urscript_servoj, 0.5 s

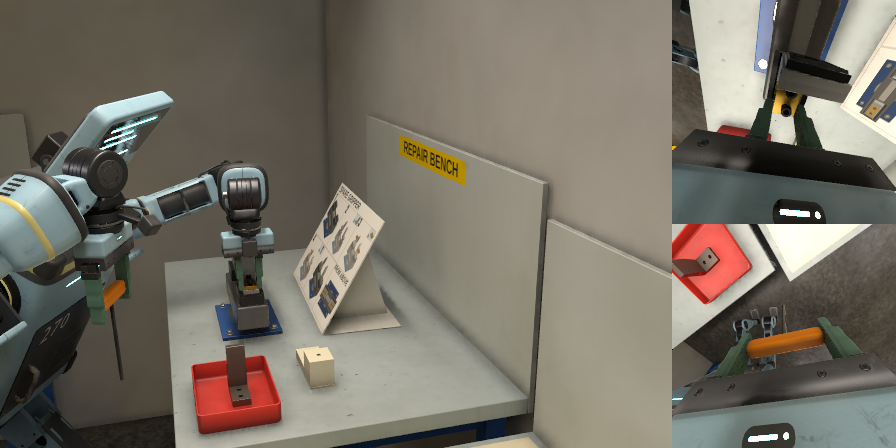R joints 154 58 -83 113 -57 114 -122, 380 -283 1143, 0 1 -100, 10 -100 -1, 89. L joints 137 45 -90 115 -75 96 6, 447 189 998, 0 0 -100, 90 43 0, 30. Torso joints 364. Base. Camera 910 -1185 1546, -18 94 -28, 98 18 -2
servoj([2.6937, 1.0151, -1.4496, 1.9808, -0.9901, 1.9842, -2.1249]) # right
rq_move(48) # right
servoj([2.3898, 0.7855, -1.5749, 2.0028, -1.3010, 1.6677, 0.1079]) # left
rq_move(186) # left
set_torso([0.364])
set_base([0.000, 0.000, 0.0000])

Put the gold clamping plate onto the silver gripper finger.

rq_move(71) # right
servoj([2.3899, 0.7854, -1.5744, 2.0028, -1.3005, 1.6686, 0.1081]) # left
rq_move(149) # left
